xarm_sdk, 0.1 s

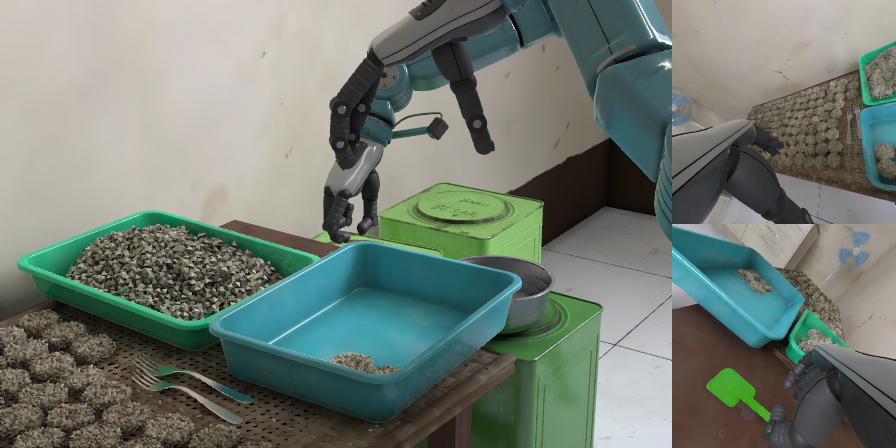R 557 -445 502, 0 1 -100, 72 69 0, 12, tips 17 28 106, 18 66 107, 6 44 74. L 577 84 791, 0 0 -100, -100 0 0, 96, tips 15 12 123, 21 -106 124, 4 -106 125. Camera 756 968 1055, -12 -93 -35, -99 13 -2
right.set_servo_cartesian([556.7, -445.1, 502.3, 180.0, -0.4, 133.7])
right.set_gripper_position(107)
right.move_thumb(17.3, 27.7, 106.1)
right.move_index(17.8, 66.1, 107.3)
right.move_middle(6.2, 43.5, 74.4)
left.set_servo_cartesian([577.1, 83.8, 790.6, 179.9, 0.0, -90.1])
left.set_gripper_position(850)
left.move_thumb(15.2, 12.0, 123.1)
left.move_index(21.2, -105.7, 124.2)
left.move_middle(4.1, -106.2, 125.3)

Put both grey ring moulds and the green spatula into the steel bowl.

right.set_servo_cartesian([556.8, -445.1, 494.3, 180.0, -0.4, 134.2])
right.set_gripper_position(108)
right.move_thumb(17.3, 27.6, 106.2)
right.move_index(17.8, 66.2, 107.2)
right.move_middle(6.2, 43.5, 74.5)
left.set_servo_cartesian([577.3, 83.7, 790.3, 179.8, 0.0, -90.1])
